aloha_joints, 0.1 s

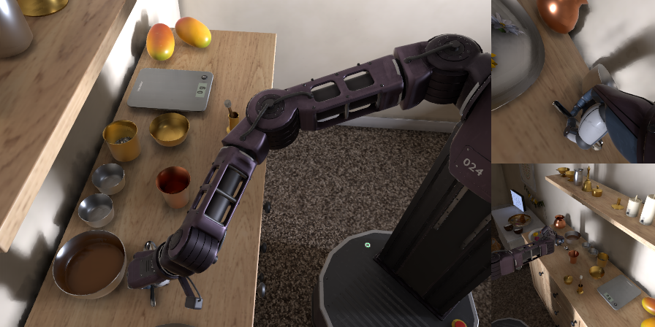R joints 76 34 -94 58 -134 66 -111, 644 -302 804, -10 -16 -98, 84 -54 0, 0, tips 15 31 90, 16 46 91, 6 37 54, -8 35 49, -18 35 44. Torso joints 616. Camera 692 42 1553, -40 -48 -78, -77 64 0
[1.320, 0.592, -1.638, 1.013, -2.347, 1.150, -1.946, 0.00, 0.015, 0.031, 0.090, 0.016, 0.046, 0.091, 0.006, 0.037, 0.054, -0.008, 0.035, 0.049, -0.018, 0.035, 0.044, 0.616]

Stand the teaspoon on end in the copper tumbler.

[1.320, 0.644, -1.613, 1.082, -2.337, 1.126, -1.905, 0.00, 0.015, 0.034, 0.088, 0.016, 0.043, 0.090, 0.006, 0.037, 0.054, -0.008, 0.035, 0.049, -0.017, 0.035, 0.043, 0.616]
